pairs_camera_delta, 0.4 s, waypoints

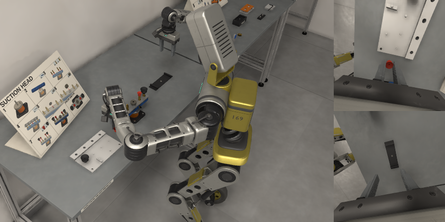R 1 -308 1867, -5 72 69, -81 -43 40, 60. L -231 76 1629, -5 72 69, -82 -43 38, 20. Base. Camera 2118, 5 -72 -69

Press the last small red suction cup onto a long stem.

R: position x=+0 y=+0 z=+0 | L: position x=+30 y=-91 z=+24 rotation rx=+0.0 ry=+0.1 rz=-0.1 grip=-9 | base forward=+0 left=+0 turn_left=+0.0
